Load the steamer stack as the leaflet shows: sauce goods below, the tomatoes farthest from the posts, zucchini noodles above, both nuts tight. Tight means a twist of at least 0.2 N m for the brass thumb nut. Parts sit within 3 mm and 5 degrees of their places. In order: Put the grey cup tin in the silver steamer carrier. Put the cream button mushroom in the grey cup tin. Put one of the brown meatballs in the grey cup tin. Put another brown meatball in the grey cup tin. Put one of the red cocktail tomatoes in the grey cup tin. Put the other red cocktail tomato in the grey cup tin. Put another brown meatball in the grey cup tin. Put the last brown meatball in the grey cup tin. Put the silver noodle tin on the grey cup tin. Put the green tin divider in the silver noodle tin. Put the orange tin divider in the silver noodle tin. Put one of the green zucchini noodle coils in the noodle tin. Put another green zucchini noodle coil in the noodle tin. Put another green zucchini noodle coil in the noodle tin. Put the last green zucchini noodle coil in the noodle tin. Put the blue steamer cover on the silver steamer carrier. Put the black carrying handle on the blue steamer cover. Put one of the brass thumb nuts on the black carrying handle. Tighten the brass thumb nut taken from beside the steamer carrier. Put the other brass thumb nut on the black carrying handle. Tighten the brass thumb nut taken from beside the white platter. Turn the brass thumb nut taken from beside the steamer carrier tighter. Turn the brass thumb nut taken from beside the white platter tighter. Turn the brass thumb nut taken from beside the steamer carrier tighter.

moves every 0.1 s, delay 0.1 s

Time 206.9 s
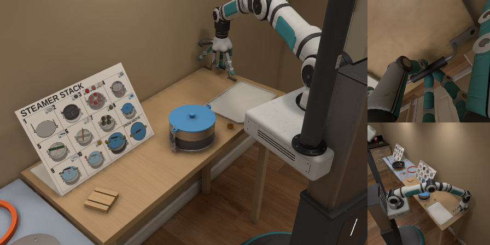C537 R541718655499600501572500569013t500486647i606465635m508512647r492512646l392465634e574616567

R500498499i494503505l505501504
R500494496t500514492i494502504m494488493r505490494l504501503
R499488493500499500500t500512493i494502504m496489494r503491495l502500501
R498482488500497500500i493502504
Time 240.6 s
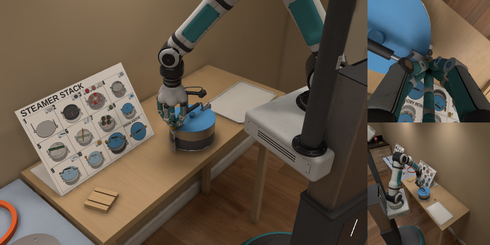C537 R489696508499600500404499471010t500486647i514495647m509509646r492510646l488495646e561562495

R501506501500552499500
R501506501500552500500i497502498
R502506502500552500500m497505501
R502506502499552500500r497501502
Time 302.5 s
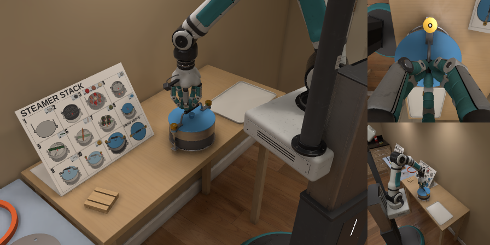C537 R499688519500600501488499599012t500486647i513496647m508512647r492511646l487496647e572557496

R487500484499462500500
R487500484499461500500
R487501484500462501500
R487502483500465501500
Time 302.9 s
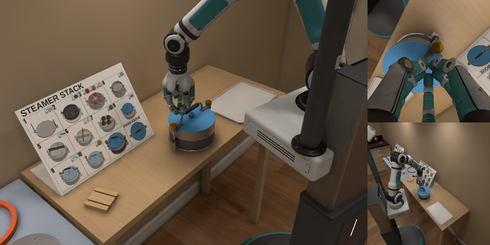C537 R493688512500600500436500576012t500486647i513496647m508512647r492511646l487496647e568559495

R490504486500472500500
R495508492500481500500
R499511497500489500500
R501512499
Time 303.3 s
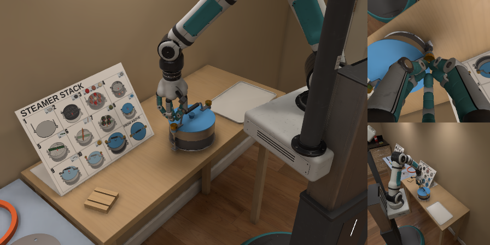C537 R489692508500600500415500552012t500486647i513496647m508512647r492511646l487496647e564560494

R501509500
R501504500
hold
R502499500
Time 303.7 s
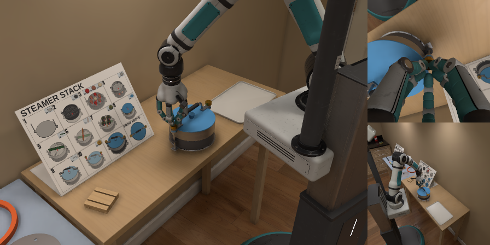C537 R489694508500600500415500552012t500486647i513496647m508512647r492511646l487496647e562561494

hold
hold
R502498500499500501500
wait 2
R501500500
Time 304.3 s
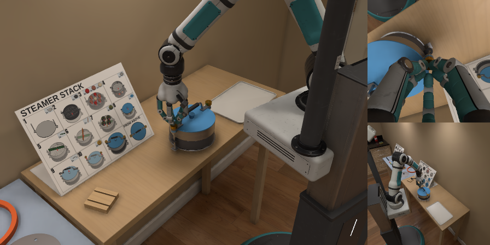C537 R490694508499600500415500552012t500486647i513496647m508512647r492511646l487496647e563561494

R501501500
R501502500
R501504500
R502506500
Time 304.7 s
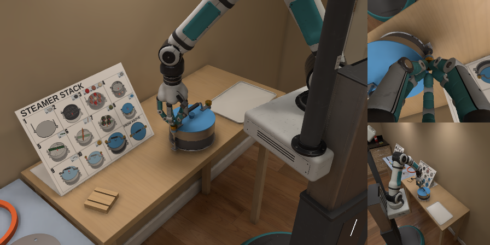C537 R489695508499600500415500552012t500486647i513496647m508512647r492511646l487496647e562562495

R502507500
R502505499500509500500
R502504499500530499500r501501500
R502504500500545499500
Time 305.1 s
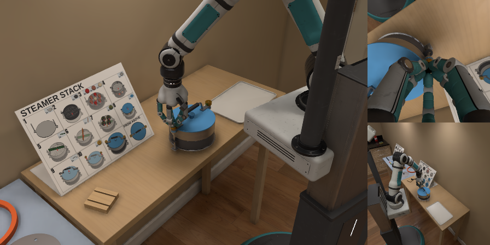C537 R489697508499600500421499562011t500486647i512495646m508510646r492511646l487496647e561562495

R502503500500551500500i501501501r500500501
R502503500499552500500r499500501
R502503500499552500500
R502503499499552499500i502502501m499502501r497499501l503499499
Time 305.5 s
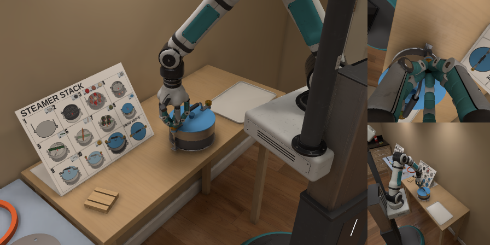C537 R489697508499600500485500599011t500486647i511495646m509510646r495512646l485497648e561562495

R502503499499552499500i503502501
R502504500500552500500m499503501r496499501l504498498
R503504500500552500500l504499498
R503503499499551500500l505499498
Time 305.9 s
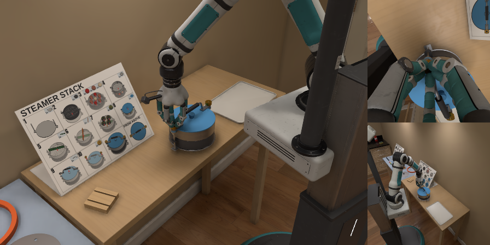C537 R489697508499600500558500581011t500486647i512495646m509509646r495512646l485496647e561562495

R502503499499552500500i503502502r494498502
R502503500500551500500l505500498
R502503500500534499500i504503502m499499500l505500498
R503503500499514500500r494500502l506500498
